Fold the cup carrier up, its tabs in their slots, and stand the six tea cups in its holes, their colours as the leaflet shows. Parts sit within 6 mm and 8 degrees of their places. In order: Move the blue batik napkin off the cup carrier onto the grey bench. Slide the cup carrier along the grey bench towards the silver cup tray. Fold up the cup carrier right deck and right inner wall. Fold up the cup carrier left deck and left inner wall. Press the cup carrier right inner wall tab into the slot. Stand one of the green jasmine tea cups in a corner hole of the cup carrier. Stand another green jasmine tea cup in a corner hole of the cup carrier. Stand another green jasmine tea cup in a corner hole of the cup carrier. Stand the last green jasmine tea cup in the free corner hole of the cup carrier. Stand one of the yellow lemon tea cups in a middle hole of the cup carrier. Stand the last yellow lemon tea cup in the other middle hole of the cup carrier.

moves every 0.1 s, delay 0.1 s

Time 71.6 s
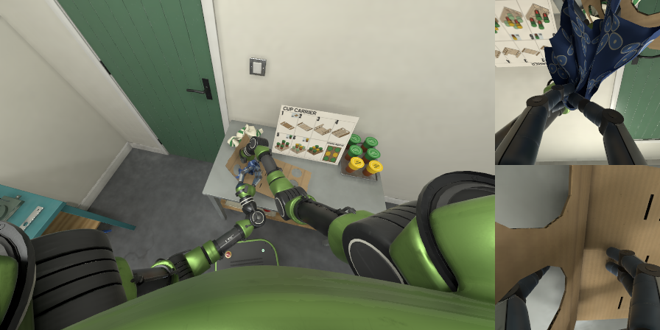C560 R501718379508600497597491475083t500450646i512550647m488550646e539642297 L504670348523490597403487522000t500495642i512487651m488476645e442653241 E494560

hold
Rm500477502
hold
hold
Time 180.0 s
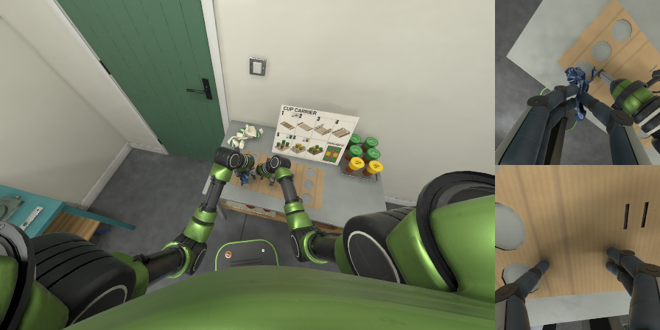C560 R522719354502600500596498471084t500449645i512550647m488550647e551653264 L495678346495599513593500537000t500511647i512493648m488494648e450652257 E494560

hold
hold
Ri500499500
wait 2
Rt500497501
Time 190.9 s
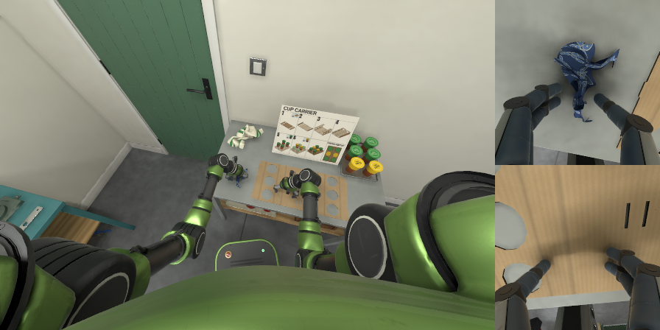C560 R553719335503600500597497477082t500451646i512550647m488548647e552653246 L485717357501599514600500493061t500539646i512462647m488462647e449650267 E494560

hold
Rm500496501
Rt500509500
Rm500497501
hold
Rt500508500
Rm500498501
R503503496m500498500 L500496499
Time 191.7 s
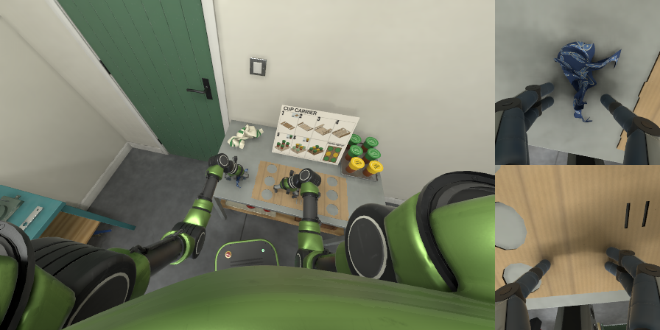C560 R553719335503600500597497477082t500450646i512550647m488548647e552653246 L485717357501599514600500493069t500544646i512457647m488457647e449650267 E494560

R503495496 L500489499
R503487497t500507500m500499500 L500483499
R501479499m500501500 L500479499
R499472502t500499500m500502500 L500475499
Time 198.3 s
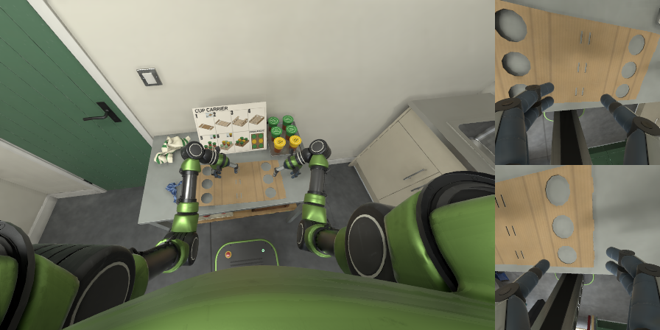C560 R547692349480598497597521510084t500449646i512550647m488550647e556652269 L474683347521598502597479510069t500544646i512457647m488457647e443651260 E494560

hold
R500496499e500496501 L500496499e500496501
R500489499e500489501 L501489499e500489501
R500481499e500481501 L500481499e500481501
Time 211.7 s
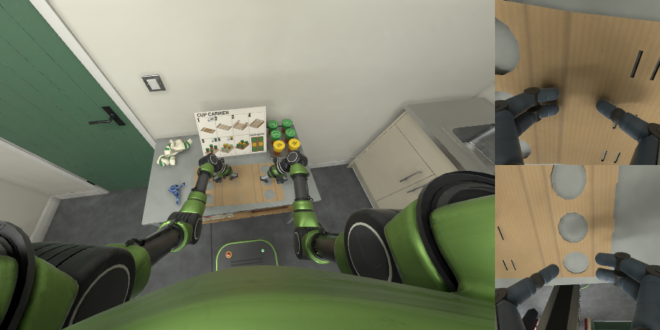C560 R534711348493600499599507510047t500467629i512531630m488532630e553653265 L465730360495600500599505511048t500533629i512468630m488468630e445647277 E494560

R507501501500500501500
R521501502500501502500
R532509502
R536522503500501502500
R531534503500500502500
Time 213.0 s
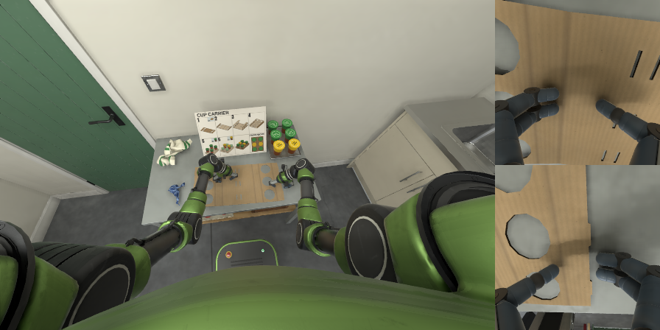C560 R547731349490599499599511510048t500467629i512532630m488532630e556652271 L466730360495600500599505511047t500533630i512468630m488468630e446647277 E494560

hold
R499502500
R499503500
R499503500
Lt500514505
Ri500500501
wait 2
R497502500m500501501
R496502499
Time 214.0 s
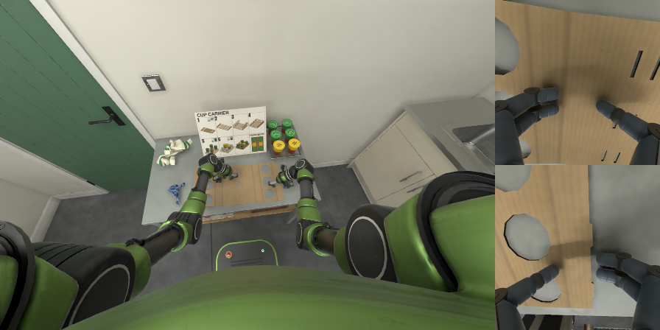C560 R547731350490599499599510510048t500467629i512532630m488532630e556652271 L465730360495600500599505511048t500533630i512468630m488468630e446647277 E494560

R494502499
R494502499i500500501m500500501
R493503499
R494503499i500500502m500500502
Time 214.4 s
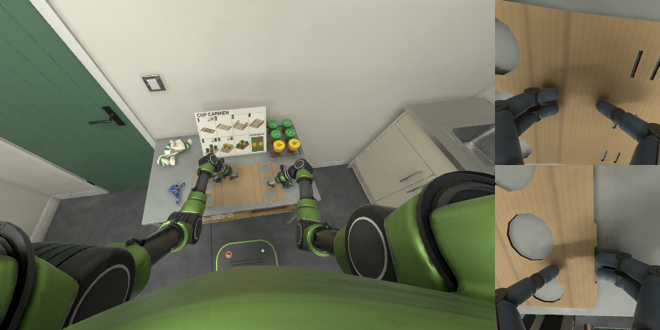C560 R546731349490599499599510510048t500467629i512532630m488532630e556652271 L465730360495600500599505511048t500533630i512468630m488468630e446647277 E494560

R495503499
hold
hold
Rm500498501
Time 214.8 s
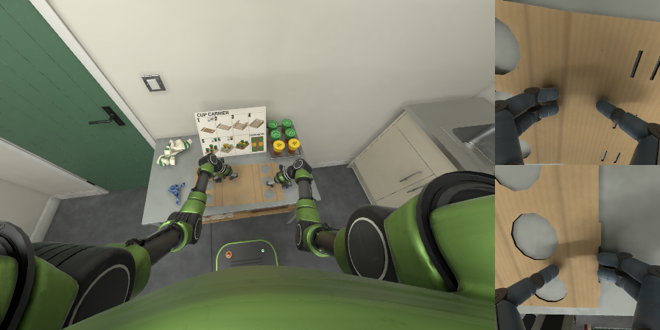C560 R544731349490600499599510510050t500467629i512534631m488534631e555652270 L465730360494600500599505511048t500533630i512468630m488468630e445647277 E494560

Ri500498500
Ri500497500
Rm500497500
R497503499499500502500
R496502499499500504500i500497500
R496499499499500507500i500496500m500497500
R497497499499500508500m500496500
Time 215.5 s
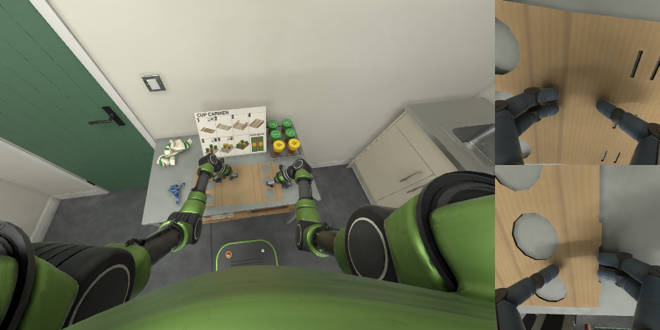C560 R544731349488599499599512509050t500467629i512534631m488534631e556652271 L465730360494600500599506511048t500533630i512468630m488468630e445647277 E494560

R497495500499500509500
R497493500499500509500i500494499m500495499
R497491500499500508500m500494498
R496490499499500507500i500493498m500493498
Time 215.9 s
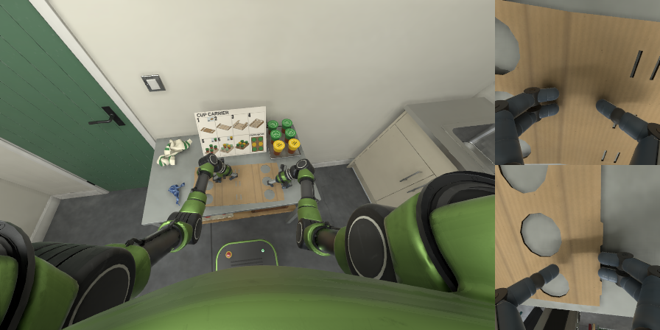C560 R544729349479598498597521509051t500467629i512535632m488535632e556652272 L465730360494600500599506511048t500533630i512468630m488468630e445647277 E494560

R496491499499499507500i500492498m500492498
R495492499499499506500i500491497
Rm500491497
Ri500490497
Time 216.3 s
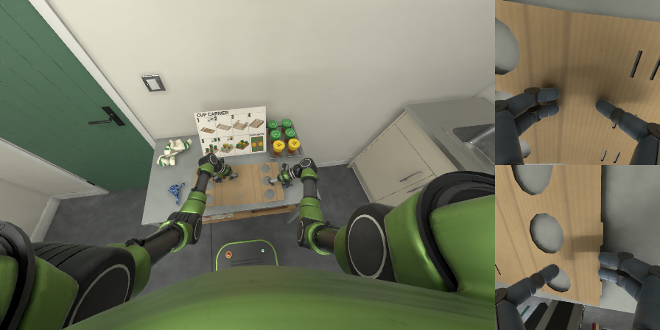C560 R543726349473596497596527509051t500467629i512535632m488535632e557652272 L465730360494600500599506511047t500533629i512468630m488468630e445647277 E494560

Rm500490497
Ri500489497m500490497
R495501500m500490497
R495500500i500489497m500489497 Lt500515505
R493495499i500488497
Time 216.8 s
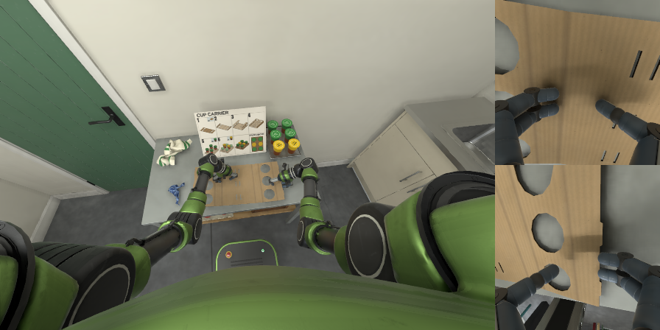C560 R543725349472596497595528509050t500467629i512534631m488534631e557652272 L465730360494600500599506511047t500532629i512468630m488468630e445647277 E494560

R491489499m500489497
R487483499500500499500i500488497
R484481499500500497500i500487497m500488497 Lt500516505
R481479498501499493500
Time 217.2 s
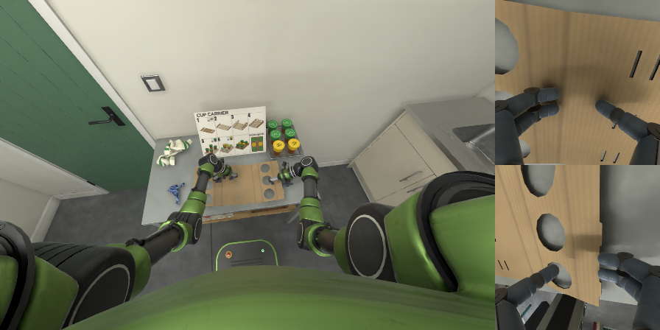C560 R541720349473596498596527509046t500467629i512530630m488531630e555652270 L465730360494600500599506511047t500532629i512468630m488468630e445647277 E494560

R480479498501499489500i500494499m500494499
R482478498501500486500i500505502m500505502
R483480499501500486500i500508502m500508502
R489487499501500490500i500507502m500507502
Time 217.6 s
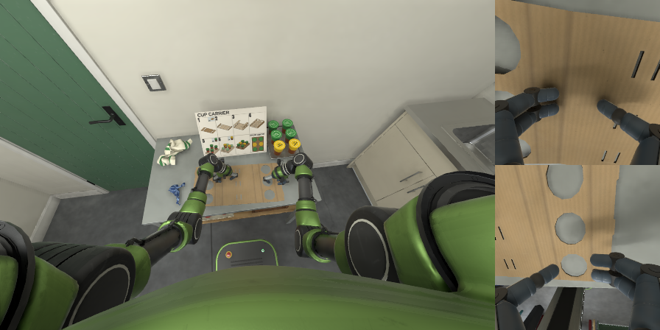C560 R536713348488599499599512510044t500467629i512528630m488528630e554653265 L466730360495600500599505511049t500534629i512468630m488468630e446647277 E494560

R494493500
Lt500513506
R500500501i500501500
Ri500501500
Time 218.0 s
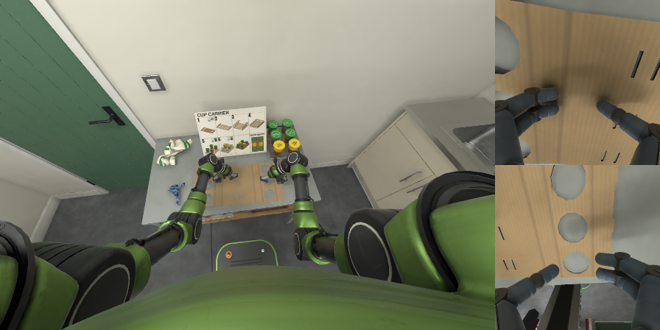C560 R534711348493600499599507510047t500467629i512531631m488532631e554653264 L465730360495600500599505511048t500534629i512468630m488468630e446647277 E494560

hold
hold
R508499500500500501500 L496504496499501503500
R517499501499501502500 L493495496499502501500
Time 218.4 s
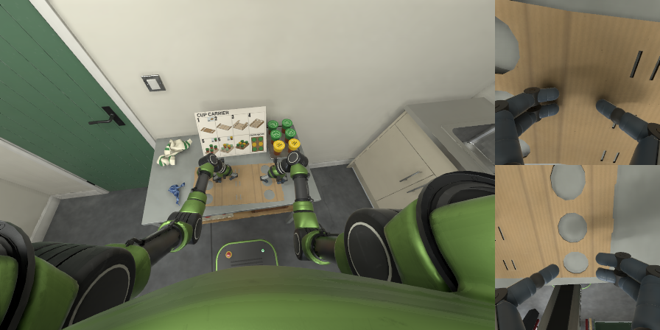C560 R534711348493600499599507510048t500467629i512532631m488532631e553653264 L465730360495600500599505511048t500533630i512468630m488468630e446647277 E494560

R529504501499501504500 L488492496499502495500
R535511502499500506500 L486491497500501489500
R533521500500500508500 L485493498502500485500t500499499
R525530500500500509500 L487497498502500485500t500490496
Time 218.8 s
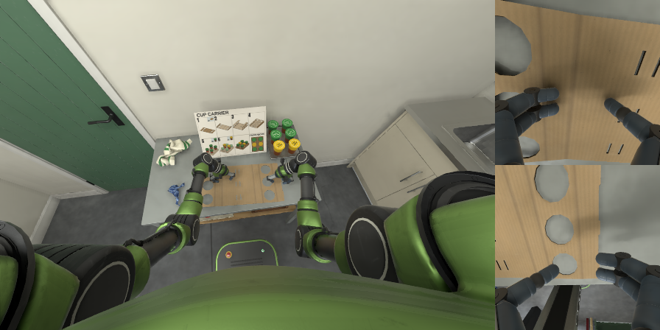C560 R544713348487599498599513509048t500467629i512532631m488532631e555653264 L462728358503600499600497509061t500546635i512468630m488468630e444647274 E494560

R515532499500500507500 L491502498501500489500t500488495
R508530500500500505500 L494506499501500494500t500491496
R503526500 L497508499t500495498
R500523500500500502500 L499509499500500499500
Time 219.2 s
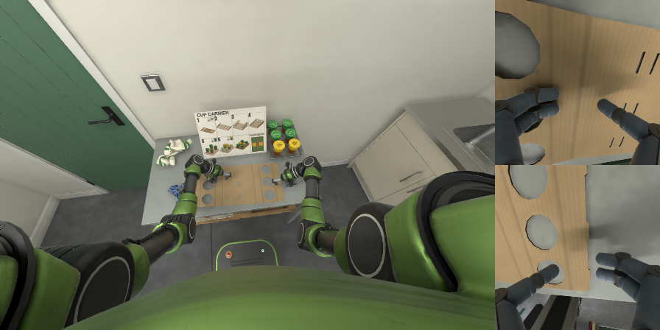C560 R549725348478598498597522509048t500467629i512532631m488532631e558652270 L459729358515599501598485509049t500534630i512468630m488468630e440647274 E494560

R499515498 L500506499
hold
Lm500499501
Li500499501
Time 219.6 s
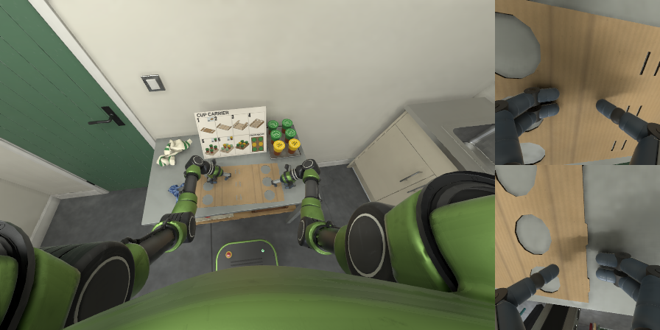C560 R549728348477597498597523509048t500467629i512532631m488532631e558651271 L459730358515599501598485509047t500533630i512469630m488469630e440647275 E494560

hold
R500500500
R500498500 L500495499t500508511i500489514m500488514
R501493500500500501500 L501481499t500517516i500482519m500482519
R502489497500500502500 L501475499500500502500i500480517m500479517
R502489493499500503500 L501479498499500507500t500510506i500483509m500482509
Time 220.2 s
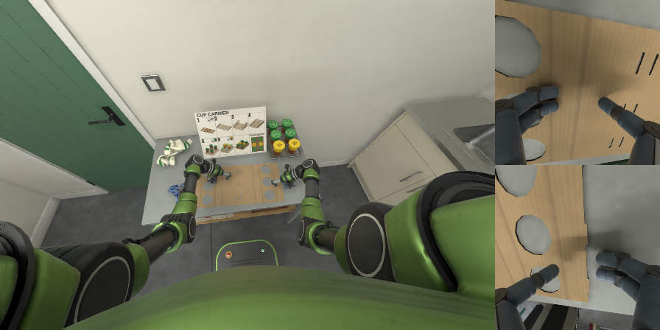C560 R549728348477597498597523509048t500467629i512532631m488532631e558651272 L459727359515599502598485509060t500541639i512464641m488464641e440647275 E494560

R502490488499500503500 L502485499499500513500i500490502m500489502
R502492483499500504500 L503491499498500517500i500499499m500500499
R502495480500500504500 L503497499498500517500i500503498m500503498
R503496480500500504500 L503501499499500514500i500504498m500504498
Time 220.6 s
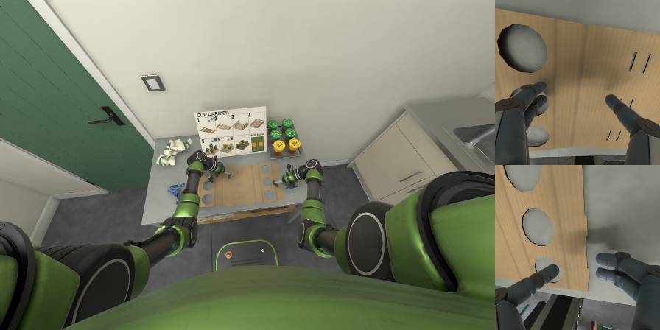C560 R550724344473596497596527509048t500467629i512532631m488532631e558652267 L460721358500600499600500509087t500551645i512447649m488447649e444648272 E494560

R502498479 L502506499500500510500
R502498479500500502500 L502510499500500506500m500501499
R501499478500500502500 L501513499
R501498478500500502500 L501514500500500502500
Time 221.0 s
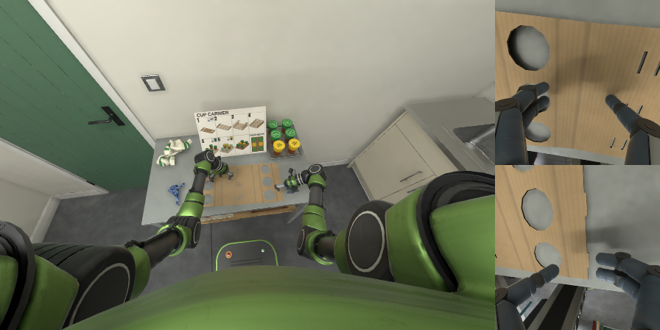C560 R550723337470595497595531509048t500467629i512532631m488532631e556653261 L460724358488599499599512509084t500551645i512450647m488450647e445648273 E494560

R501499477499500502500 L501512496500500502500
R502500476499500502500 L501509490
R503502475499500502500 L501509483
R503502475500500502500 L502509478
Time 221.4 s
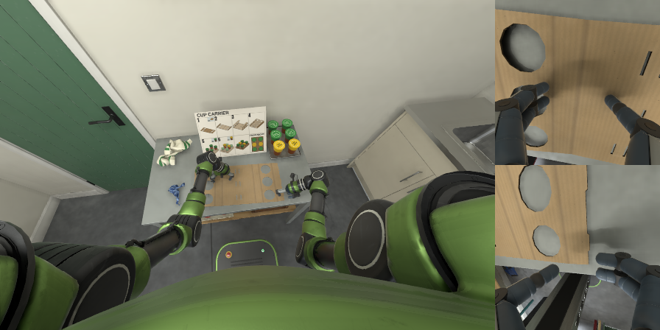C560 R551723330467594497594533509048t500467629i512532631m488532631e554653256 L461726359488599500599512510082t500550645i512450647m488450647e445648272 E494560

R503502475500500502500 L502509475t500502501
R503501474500500502500 L501508474t500503501
R503501474500500502500 L501508473
R503501474499500502500 L501508474
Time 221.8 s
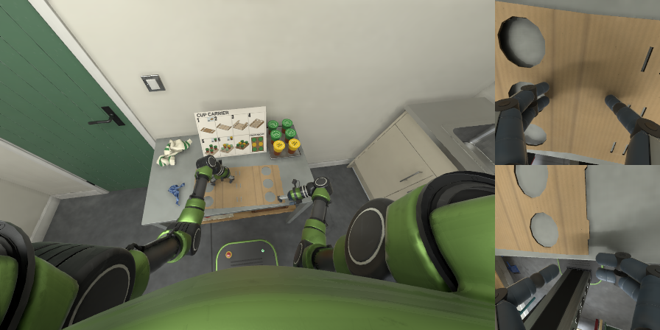C560 R552724322465594497593535508048t500467629i512532631m488532631e552653251 L462726353489599500599511510083t500550645i512450647m488450647e445650267 E494560

R502501479499500502500 L501508477
hold
hold
Lt500500501
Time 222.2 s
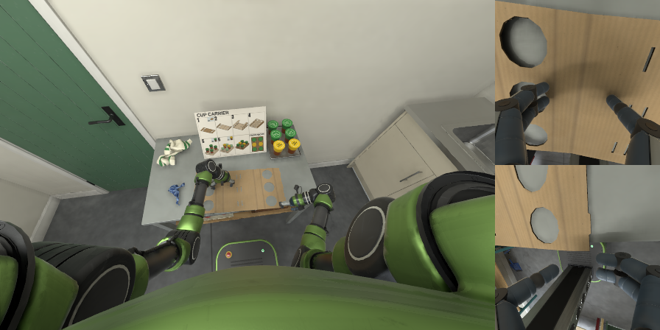C560 R553724315463593496592538508048t500467629i512532631m488532631e549653247 L462726348489599500599511511085t500552645i512450647m488450647e445651261 E494560

hold
Lt500499501
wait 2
R500499499 Lt500499501
R500499498
Lt500498501
hold
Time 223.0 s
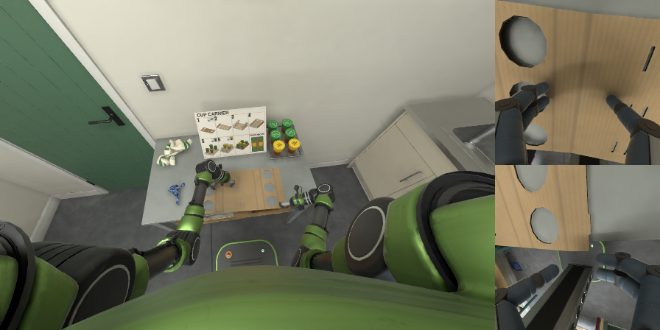C560 R553724315463593496592538508048t500467629i512532631m488532631e549653247 L462726347489599500599511510085t500552645i512450647m488450647e445651261 E494560

hold
R500504499 L500508490
R501508499500500499500 L500508487t500498501
R502512500501500498500 L500508484
